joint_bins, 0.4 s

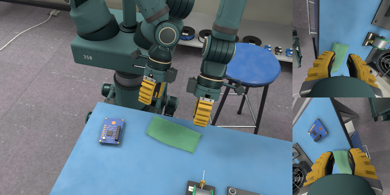R joints -56 50 1 112 -56 42 30, 380 178 72, 38 -11 -92, -88 27 -40, 37. L joints 24 12 -7 141 -26 -7 -95, 419 331 67, 50 -5 -86, 86 7 50, 32. Torso joints 108. Camera 908 298 648, -66 -17 -73, -25 97 1

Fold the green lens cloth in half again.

140 118 129 132 151 128 137 119 29 132 39 125 198 146 123 108 128
